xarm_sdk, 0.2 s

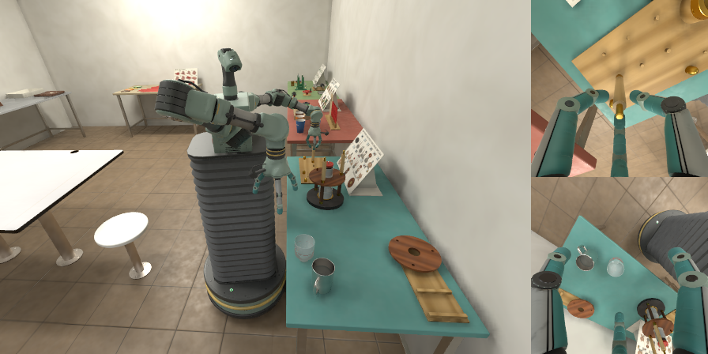R 173 -470 376, 0 0 -100, 0 100 0, 142, tips 0 -82 147, 71 41 147, -71 41 147. L 541 447 133, 0 0 -100, -17 -98 0, 35, tips 0 25 146, 22 -13 147, -22 -12 146. Base. Camera 97 -1179 867, 5 86 -50, 100 -8 -4
right.set_servo_cartesian([172.5, -470.5, 375.7, -179.9, -0.1, 180.0])
right.set_gripper_position(850)
right.move_thumb(0.0, -81.8, 146.7)
right.move_index(70.7, 40.8, 146.7)
right.move_middle(-70.7, 40.8, 146.7)
left.set_servo_cartesian([541.2, 446.6, 132.8, 179.9, 0.1, -10.0])
left.set_gripper_position(208)
left.move_thumb(0.0, 25.3, 146.3)
left.move_index(22.1, -13.0, 146.6)
left.move_middle(-21.9, -12.4, 146.2)
base.move(0.0, 0.0, 0.0)

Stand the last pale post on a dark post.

right.set_servo_cartesian([172.4, -470.6, 375.7, -180.0, -0.1, 180.0])
left.set_servo_cartesian([541.3, 446.7, 123.5, 180.1, 0.0, -10.0])
left.set_gripper_position(209)
left.move_thumb(0.0, 25.4, 146.3)
left.move_index(21.6, -12.4, 146.7)
left.move_middle(-22.0, -12.4, 146.1)
base.move(0.0, 0.1, 0.0)
